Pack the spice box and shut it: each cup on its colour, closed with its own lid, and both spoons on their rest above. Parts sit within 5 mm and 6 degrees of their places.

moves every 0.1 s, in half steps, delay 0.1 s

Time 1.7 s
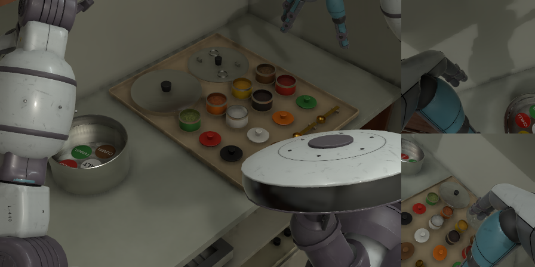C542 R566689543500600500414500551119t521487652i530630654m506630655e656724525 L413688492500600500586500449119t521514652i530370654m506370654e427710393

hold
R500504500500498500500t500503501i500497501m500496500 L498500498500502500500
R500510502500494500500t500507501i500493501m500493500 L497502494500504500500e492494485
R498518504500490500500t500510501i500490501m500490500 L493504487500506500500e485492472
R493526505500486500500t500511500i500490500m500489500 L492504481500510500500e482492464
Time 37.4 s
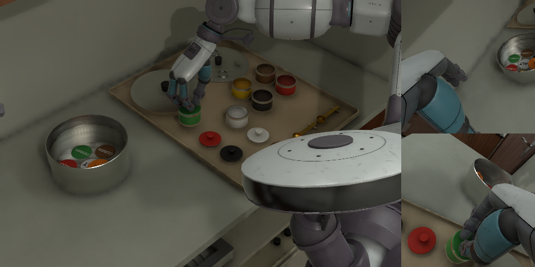C542 R494742546500600500420500440004t522544653i530566654m506571655e621680542 L395699450500600500525500403119t521514652i530370654m506370654e414716339

R492444497
R483434494
R469434488
R448448482500496500500
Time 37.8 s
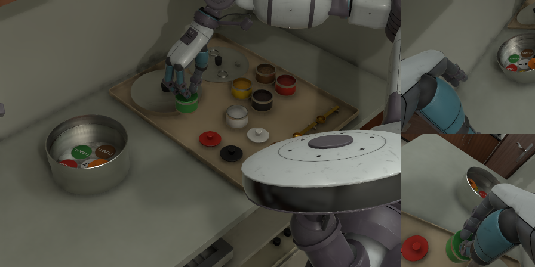C542 R492731546500600500420500440004t522544653i530566654m506571655e619676541 L395699451500600499525500403119t521514652i530370654m506370654e414716339

R428464474500492500500
R417482473500490500500
R415492470500492500500
R415498470500492500500
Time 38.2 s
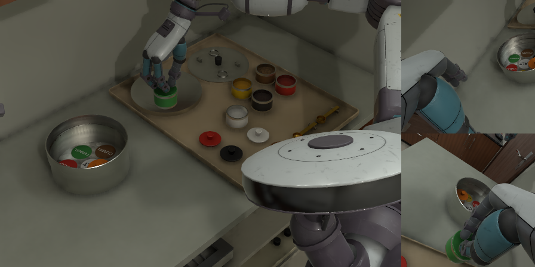C542 R477723540500600500424500435004t522544653i530566654m506571655e606666541 L395699450500600499525500403119t521514652i530370654m506370654e414716339

R413498468500492502500
R411500468500492502500
R411502468500492500500
R411502468500492500500
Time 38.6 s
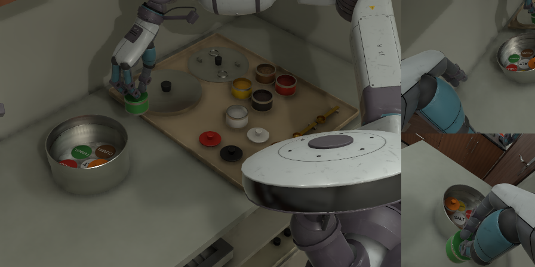C542 R459723534501600500427500431004t522544653i530566654m506571655e588659540 L395699450500600499525500403119t521514652i530370654m506370654e414716339

R413500468500492502500
R417500469500494502500e420514495
R421500471502494502500e423532501
R428502474502494502500e431538502
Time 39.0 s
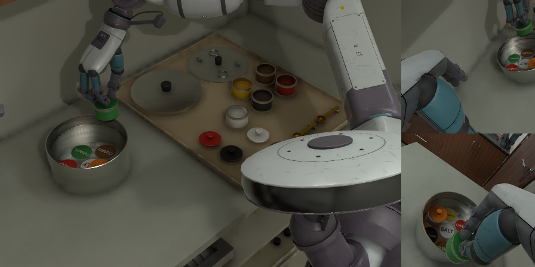C542 R442723527501600500431500428004t522544653i530566654m506571655e569658538 L395699450500600499525500403119t521514652i530370654m506370654e414716339

R438500477500494502500e440532499
R452502482e452530499
R459500485500496502500
R471500489
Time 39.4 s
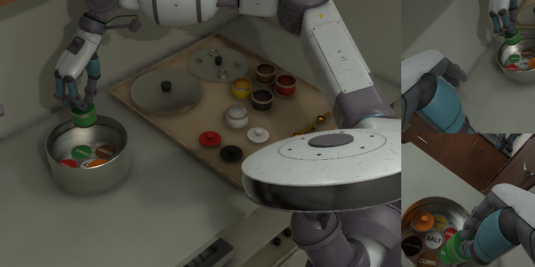C542 R431723523501600500434500425004t522544653i530566654m506571655e556665538 L395699450500600499525500403119t521514652i530370654m506370654e414715339

R479498492
R490500497
hold
hold
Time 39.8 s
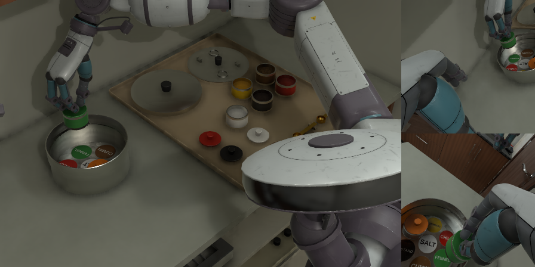C542 R426723521500600500435500424004t522544653i530566654m506571655e551666537 L395699450500600500525500403119t521514652i530370654m506370654e414715339

hold
R500504500
R500512500
R500522498t499511497i500497499
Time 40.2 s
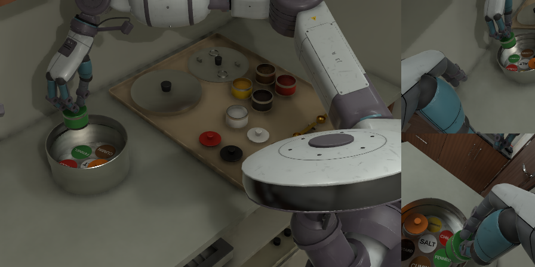C542 R426724521500600500435500424004t522544653i530566654m506571655e552666537 L395699450500600500525500403119t521514652i530370654m506370654e414715339

R500528498
R498534498
R498538500
R500538500
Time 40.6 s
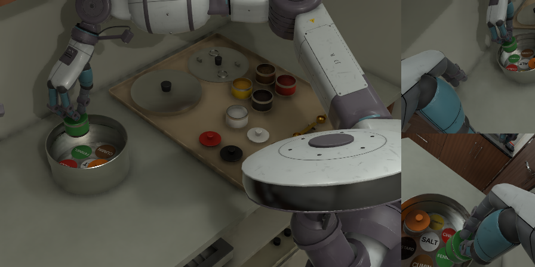C542 R426730521500600500435500424004t522544653i530567654m506571655e551668538 L395699450500600500525500403119t521514652i530370654m506370654e414715339

R502536500
R502534500
R500532502
R500528500
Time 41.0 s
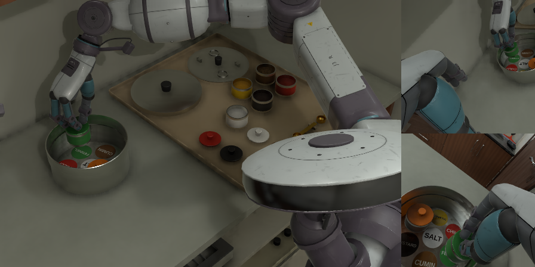C542 R426737521500600500435500424004t522544653i530567654m506571655e551671539 L395699450500600500525500403119t521514652i530370654m506370654e414715339

R502526500
R502524500
R500522502m501493496
R498520502
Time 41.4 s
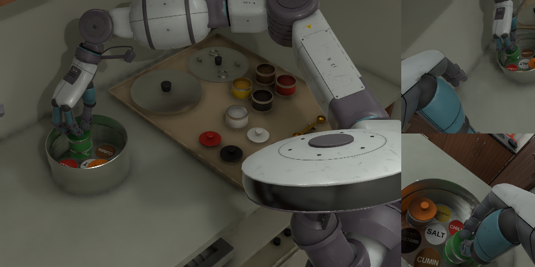C542 R426743521500600500435500424004t522544653i530567654m506571655e551674539 L395699450500600500525500403119t521514652i530370654m506370654e414715339

R498518502
R498516500
R498512500
R500508500
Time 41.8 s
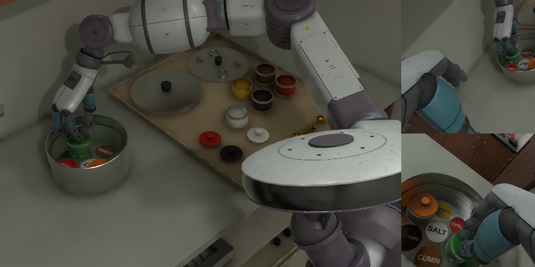C542 R426747522500600500435500424004t522544653i530567654m506571654e550675539 L395699450500600500525500403119t521514652i530370654m506370654e414715339

R500506500
hold
hold
hold
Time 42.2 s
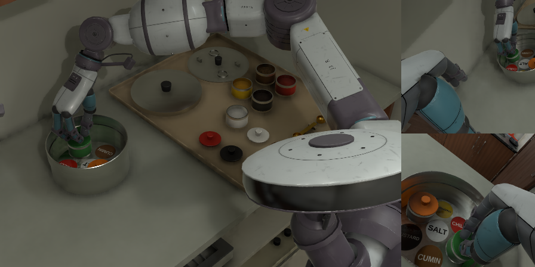C542 R426747521500600500435500424004t522544653i530567654m506571654e550676540 L395699450500600500525500403119t521514652i530370654m506370654e414715339

Rt499505498i500498499m500496498
Rt500499500i500499500m500499500
Ri500501500m500501500
hold
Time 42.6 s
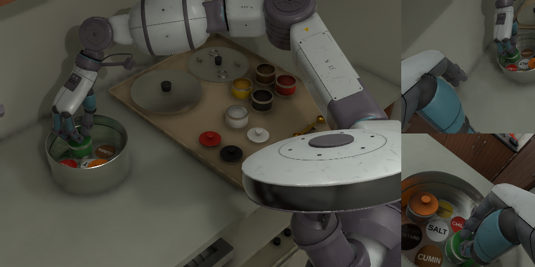C542 R426748521500600500435500424006t522543653i531567654m506572655e550676540 L395699450500600500525500403119t521514652i530370654m506370654e414715339

Rt500499500i500502500m500501500
Ri500502500m500501500
R498500500t500495500i500506500m500505500
Rt500493500i499511500m500507499
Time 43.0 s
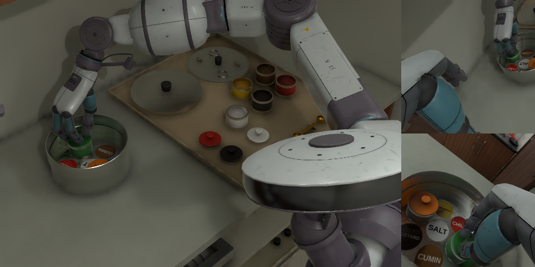C542 R426748522500600500435500424009t522542653i531569654m506573655e550676540 L395699450500600500525500403119t521514652i530370654m506370654e414715339

Rt499495500
Rt499499500i500505500m500502500
hold
R500496500
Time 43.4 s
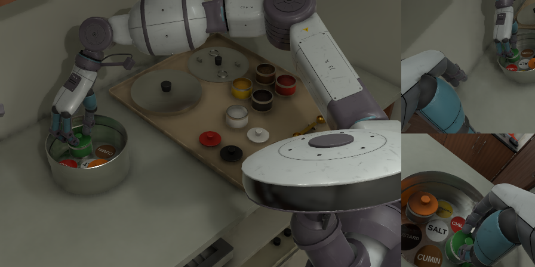C542 R425748521500600500435500424022t521537653i530579654m506580654e550676540 L395699450500600500525500403119t521514652i530370654m506370654e414715339

R500494500m500499500
R500494500
R502494500
R502494500
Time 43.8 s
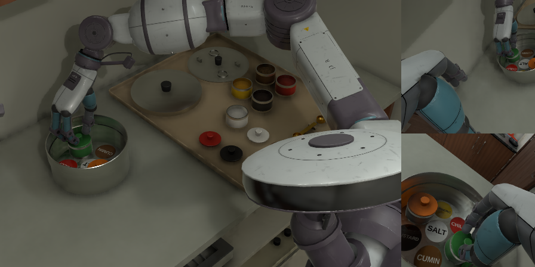C542 R425747521500600500435500424021t521538653i530579654m506579654e550676539 L395699450500600500525500403119t521514652i530370654m506370654e414715339

R500490500
R500488500
R500486500
R500484500
